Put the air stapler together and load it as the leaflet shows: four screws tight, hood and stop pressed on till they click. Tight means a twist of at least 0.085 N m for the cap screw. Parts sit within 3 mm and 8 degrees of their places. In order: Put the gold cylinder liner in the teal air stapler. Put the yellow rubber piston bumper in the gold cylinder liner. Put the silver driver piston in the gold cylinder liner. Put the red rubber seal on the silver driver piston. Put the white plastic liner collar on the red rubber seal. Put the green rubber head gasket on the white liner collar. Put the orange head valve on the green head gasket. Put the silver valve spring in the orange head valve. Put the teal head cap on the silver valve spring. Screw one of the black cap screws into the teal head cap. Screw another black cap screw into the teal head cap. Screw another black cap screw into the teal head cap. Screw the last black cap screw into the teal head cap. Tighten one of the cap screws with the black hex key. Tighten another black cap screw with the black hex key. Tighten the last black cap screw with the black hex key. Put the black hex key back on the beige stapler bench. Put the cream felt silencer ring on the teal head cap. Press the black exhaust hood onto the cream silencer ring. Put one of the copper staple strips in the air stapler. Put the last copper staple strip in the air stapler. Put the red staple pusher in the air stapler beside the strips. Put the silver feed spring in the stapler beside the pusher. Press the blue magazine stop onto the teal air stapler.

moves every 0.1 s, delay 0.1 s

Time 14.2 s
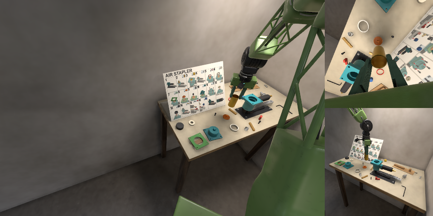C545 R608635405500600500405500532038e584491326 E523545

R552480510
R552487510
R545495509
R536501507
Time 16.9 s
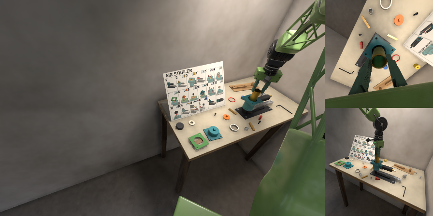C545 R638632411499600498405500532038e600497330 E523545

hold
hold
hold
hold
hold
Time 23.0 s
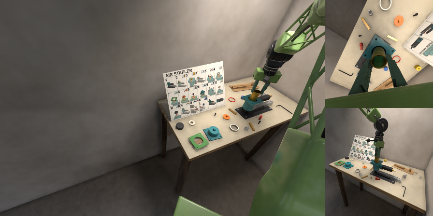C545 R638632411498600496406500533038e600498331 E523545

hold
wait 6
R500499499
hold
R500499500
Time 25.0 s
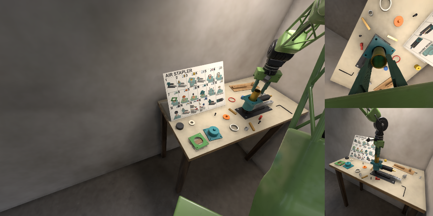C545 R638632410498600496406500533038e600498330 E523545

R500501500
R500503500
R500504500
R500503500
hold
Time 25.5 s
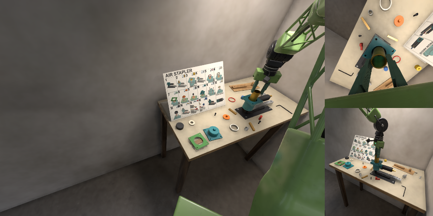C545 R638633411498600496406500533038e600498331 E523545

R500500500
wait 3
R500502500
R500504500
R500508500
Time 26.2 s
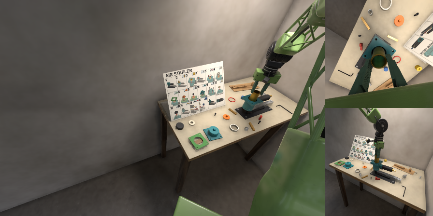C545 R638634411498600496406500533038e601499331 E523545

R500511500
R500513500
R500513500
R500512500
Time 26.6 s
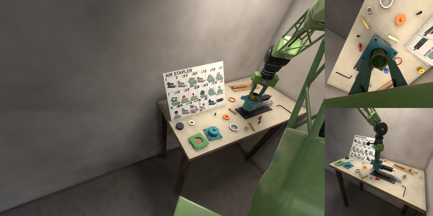C545 R638640411498600496406500533038e602501334 E523545

R500512500
R500510500
R500506500
R500503500
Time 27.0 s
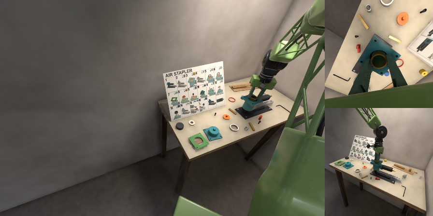C545 R638644411498600496406500533038e603503336 E523545

hold
hold
hold
R500499500500500500514
R500499500500500500507
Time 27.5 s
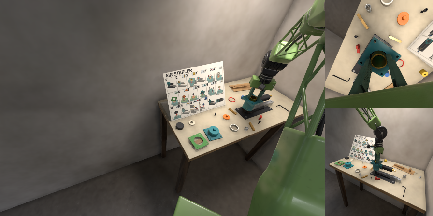C545 R638645411498600496406500533038e603503336 E523545

hold
hold
hold
hold
R500496500
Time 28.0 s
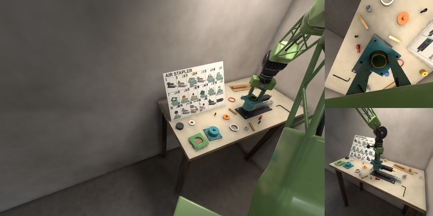C545 R638644411498600496406500533045e603503336 E523545

R499490502500499500500
R495485512502493499500
R491485524503487499505
R485490539505479499500
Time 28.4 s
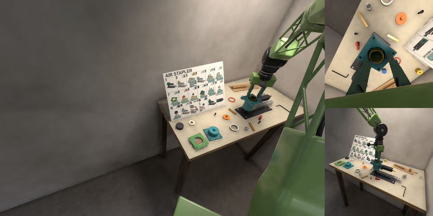C545 R636639416499600498403500524047e600502336 E523545

R480496551507473499500
R476499558508470500497
R476499559508469501500
R476500559508468502500
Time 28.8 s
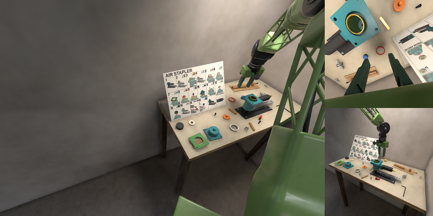C545 R628638436499600507401499487047e597506343 E523545

R474500560508468503500
R474501558508469503500
R475504555508470504500
R479515547506475504500
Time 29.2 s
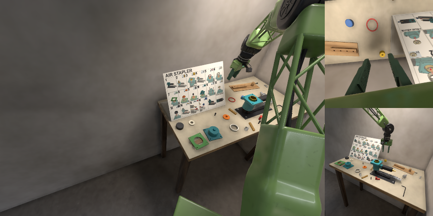C545 R618638460490598515417500444047e594516355 E523545

R484529536504481504500
R487542524503487503500
R490548514503491502500
R490542505502495501500
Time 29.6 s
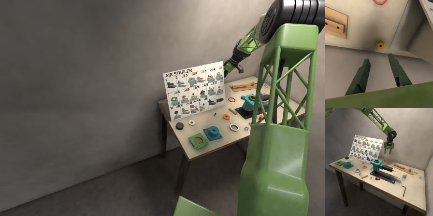C545 R611651474481597516434499425047e594530367 E523545

R489532500
R490519498
R494511498
R498505498
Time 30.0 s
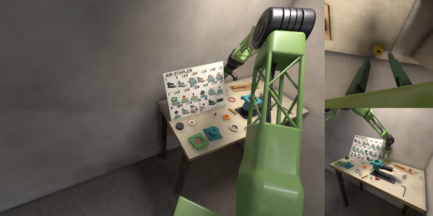C545 R607663475480597516437500423047e594536373 E523545

hold
R500500500
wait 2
R500505501
R500510501
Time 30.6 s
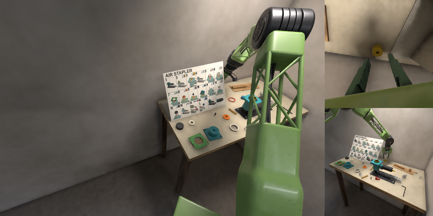C545 R606664474480597517437500423047e594536373 E523545

R500516501
R500519501
R500516501
R500509500
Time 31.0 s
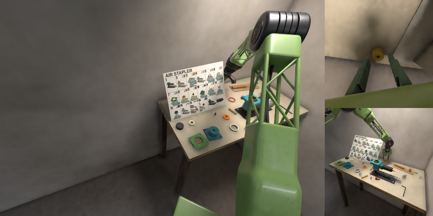C545 R606670475480597516437500423047e594540375 E523545

hold
hold
hold
R500500500
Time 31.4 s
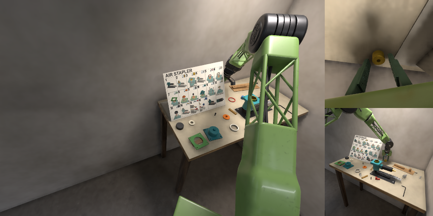C545 R606672475480597516437500423047e594541376 E523545

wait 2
R500500500500500500460
R500500500500500500460
R500500500500500500460
R500500500500500500465
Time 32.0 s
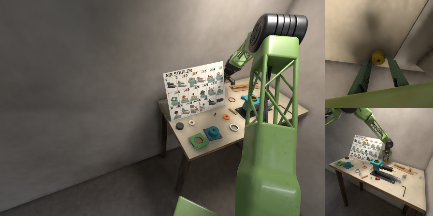C545 R606673475480597516437500423030e594541376 E523545

hold
hold
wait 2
R503496501
R506490502
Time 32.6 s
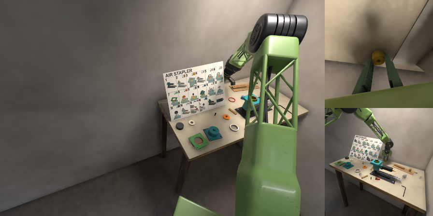C545 R606672475480597516437500423029e594541376 E523545

R510478502
R511466500
R510454496
R508449491
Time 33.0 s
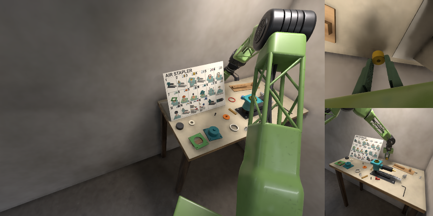C545 R611661475480597517437500423029e596537373 E523545

R509451482
R511460472
R516473461
R520485452
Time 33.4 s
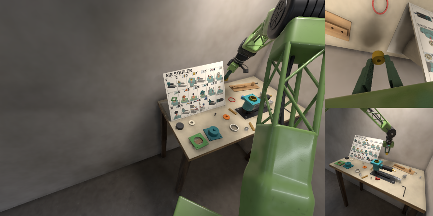C545 R615642466480597517437501423029e596524362 E523545

R523491446
R523492444
R523492444
R523493445
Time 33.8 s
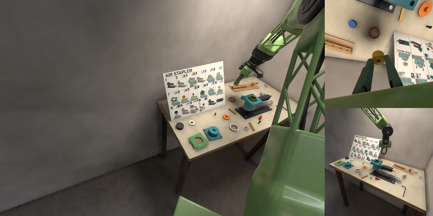C545 R624638443480596517436501423029e600511347 E523545

R523494445
R522495446
R519499454
R515503464
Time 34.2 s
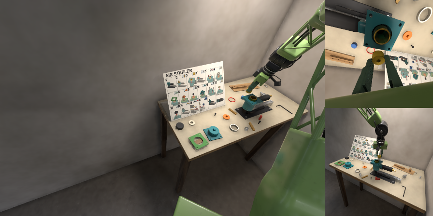C545 R634636420480596517436501423029e605501333 E523545

R509505480
R504505491
hold
hold
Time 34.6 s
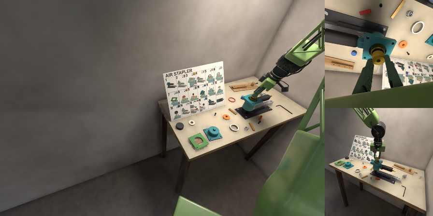C545 R637638412480597517437500423029e607498327 E523545

hold
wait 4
R501500500
hold
hold
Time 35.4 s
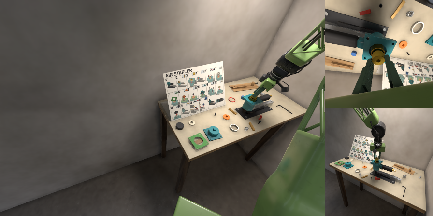C545 R637638412480597516437500423029e607499328 E523545

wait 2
R500501500
R500503500
R500504500
R500504500
hold
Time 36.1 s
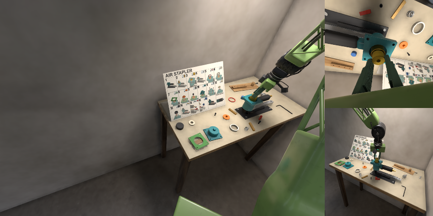C545 R637639412480597516437500423029e608499328 E523545

hold
hold
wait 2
R500502500
R500504500
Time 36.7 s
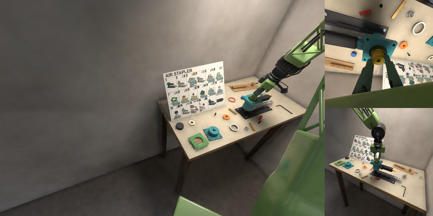C545 R637639412480597516437500423029e608499328 E523545

R500506500
R500505500
hold
hold
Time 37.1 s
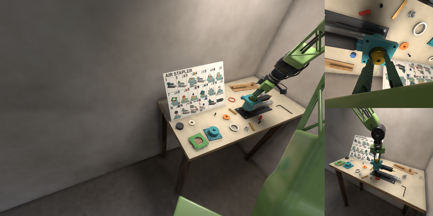C545 R637642412480597516437500423029e608500329 E523545

R500500500
hold
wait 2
R500500500500500500515
R500500500500500500508
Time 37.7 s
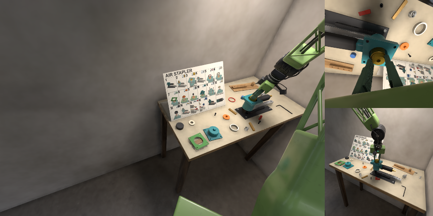C545 R637642412480597516437500423033e609500329 E523545

hold
hold
hold
hold
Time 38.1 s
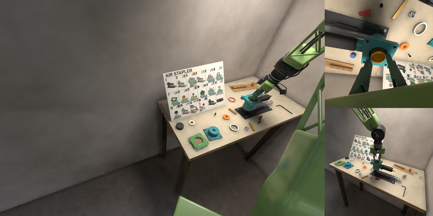C545 R637642412480597516437500423037e609500329 E523545

hold
hold
R501496501
R504492503500501499500
R513491511498505498500
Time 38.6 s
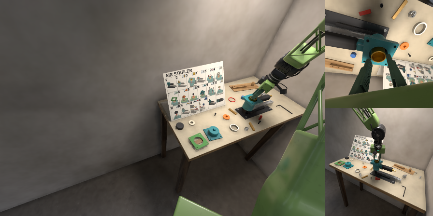C545 R637641412480597516436500423037e608500329 E523545

R523495520496510496493
R533505530494515494500
R540513536493518493500
R543520539491519493500
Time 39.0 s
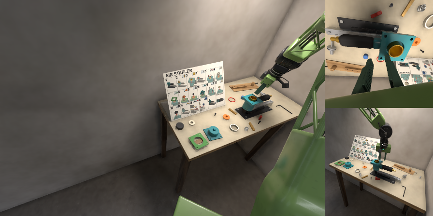C545 R649640422489599513424500435030e610504334 E523545

R543523538491519494500
R542523538491519494500
R542524537491519494500
R540524536491518495500
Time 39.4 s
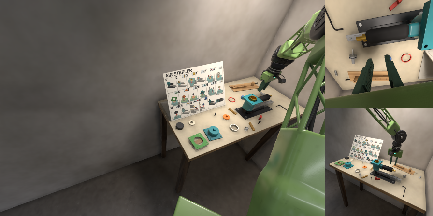C545 R667649438499600500409499458030e619522350 E523545

R538523534491518496500
R534521531491517497500
R530519528492515498500
R527516524493512499500
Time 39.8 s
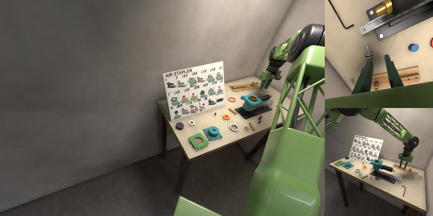C545 R682658452502599486402500483030e628547366 E523545

R520514518495509499500
R512510511497506499500
R505503505
hold
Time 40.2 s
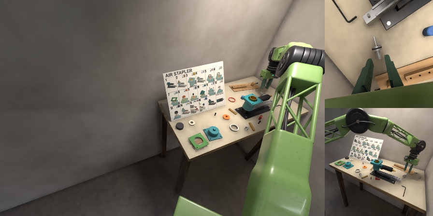C545 R690662458501598480400500495030e634567375 E523545

R500500500500500500500
hold
hold
R500504500
R500508500
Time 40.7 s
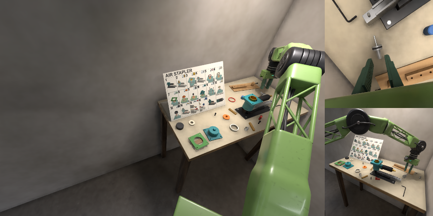C545 R690663458501598480400500495030e634568375 E523545

R500516500
R500520500
R500522500
R500519500
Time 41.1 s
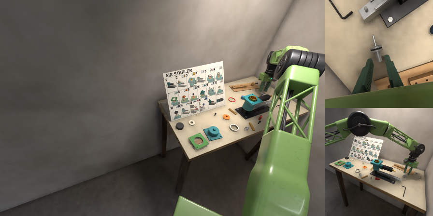C545 R690670458501598479400500495030e635571376 E523545

R500513500
R500507500
hold
hold
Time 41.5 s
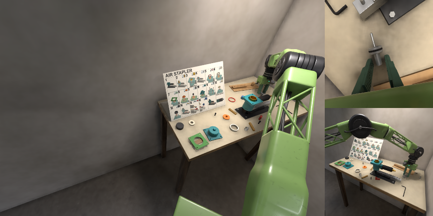C545 R690674458501598479400500495030e635573377 E523545

hold
R500500500500500500470
hold
hold
hold
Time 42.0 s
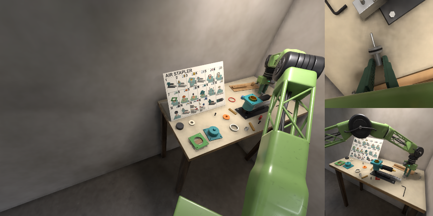C545 R690675458501598479400500495015e635573377 E523545

hold
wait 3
R500495500500499500500
R499488499501498500500
R495478496505495500500
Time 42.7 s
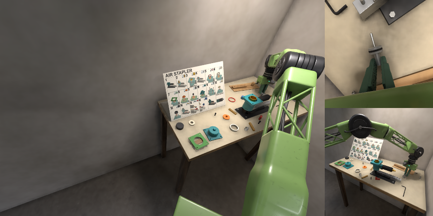C545 R690674458501598479400500494013e635573377 E523545

R490470492509491501500
R485467489513487503500
R482469487516484505500
R479470485517482508500
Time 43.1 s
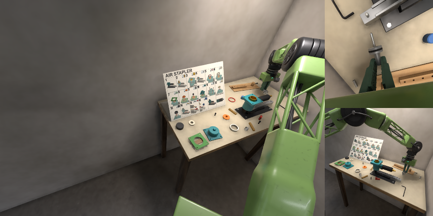C545 R686663456501600492402500482013e632555369 E523545

R477467483517481511500
R474466482516480514500
R472465481514479516500
R471465479512478518500
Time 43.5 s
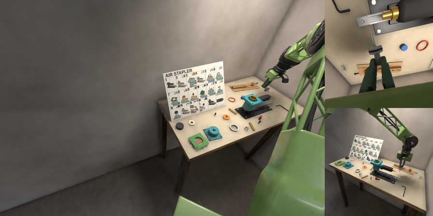C545 R676650449486598515411494455013e630533354 E523545

R470468477511477521500
R469471474511476523500
R468477473510476524500
R467482472509476524500
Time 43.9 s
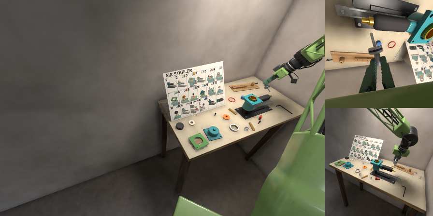C545 R663636439455587521434483427013e633524344 E523545

R467485471510476525500
R468484470511477525500
R469483469512478526500
R469483469512480526500
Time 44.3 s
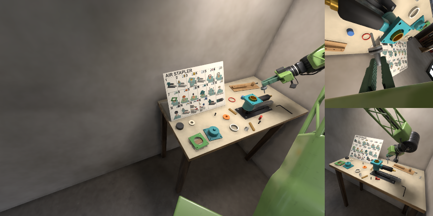C545 R648628425420560510474481405013e639527342 E523545

R471486470513482526500
R474490472513485524500
R482499480510489519500
R489507487506493512500
